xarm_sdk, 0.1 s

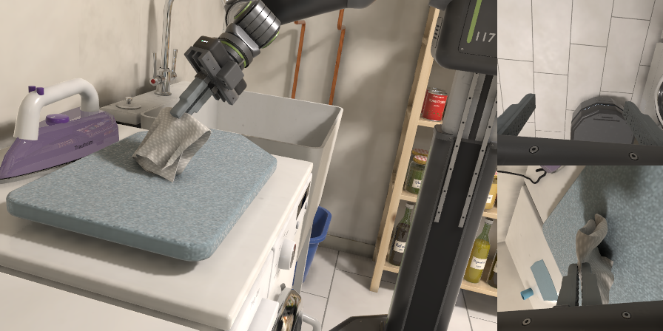R 469 -541 142, 62 -36 -70, -61 34 -72, 4. L 641 234 82, 0 0 -100, 0 -100 0, 110. Camera 1178 -245 334, -92 -22 -33, -28 95 11
right.set_servo_cartesian([469.1, -541.3, 141.5, -134.2, -0.2, -119.8])
right.set_gripper_position(29)
left.set_servo_cartesian([640.6, 234.2, 81.6, -179.9, 0.1, 0.0])
left.set_gripper_position(850)

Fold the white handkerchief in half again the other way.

right.set_servo_cartesian([442.7, -526.7, 129.3, -135.8, -0.1, -119.8])
right.set_gripper_position(44)
left.set_servo_cartesian([640.8, 233.7, 81.6, -179.9, 0.1, 0.0])
